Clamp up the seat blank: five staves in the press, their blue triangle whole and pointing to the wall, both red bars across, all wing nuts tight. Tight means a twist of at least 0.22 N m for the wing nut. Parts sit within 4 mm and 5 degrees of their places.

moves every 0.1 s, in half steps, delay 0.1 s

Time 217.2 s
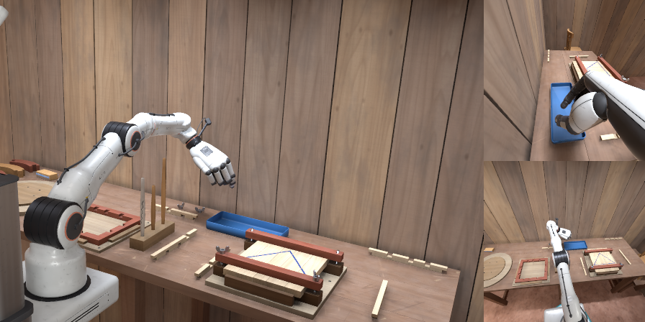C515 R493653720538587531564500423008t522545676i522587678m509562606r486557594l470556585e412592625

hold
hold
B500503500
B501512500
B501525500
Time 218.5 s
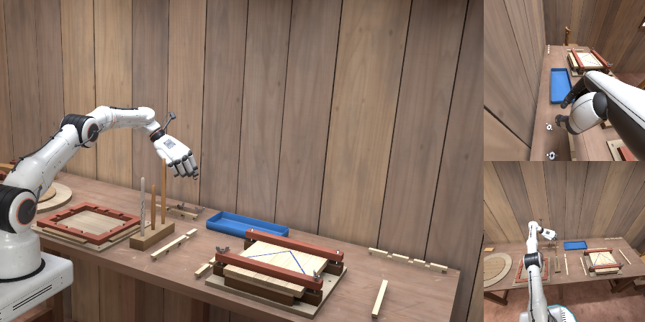C515 R453653740538587531563500423008t522545676i522587678m509562606r486557594l470556585e375592643

B502542500
B501532500
B501519500
hold
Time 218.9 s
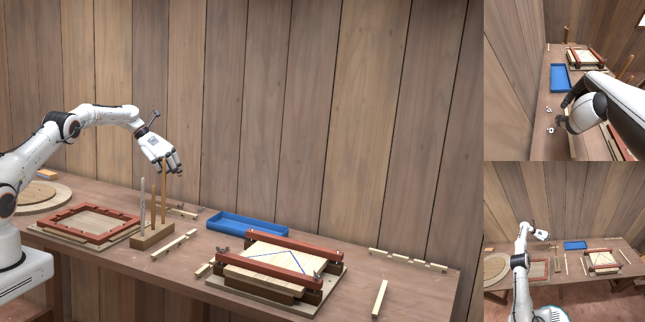C515 R437653747538587531563500423008t522545676i522587678m509562606r486557594l470556585e358592652

hold
hold
hold
hold
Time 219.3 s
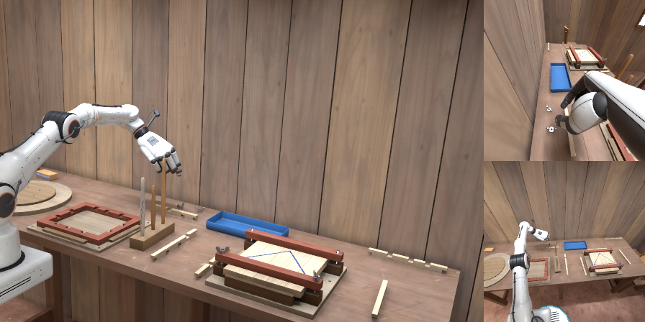C515 R437653748538587531563500423008t522545676i522587678m509562606r486557594l470556585e356592653

hold
hold
R501532498
R500566500
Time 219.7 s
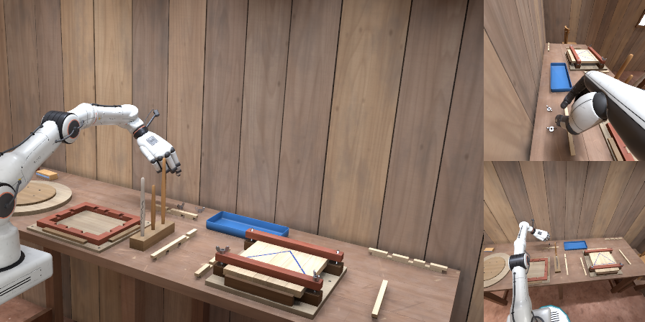C515 R437655748538587531563500423008t522545676i522587678m509562606r486557594l470556584e356593653

R500590500
R498590499
R499582496
R499564497
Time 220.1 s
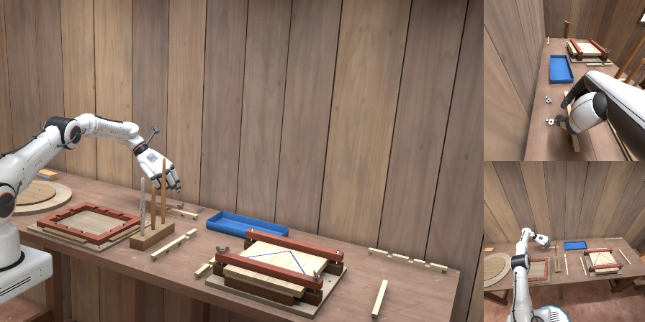C515 R437673748538587531563500423008t522545676i522587678m509562606r486557594l470556585e357597655

R499534496
hold
hold
hold
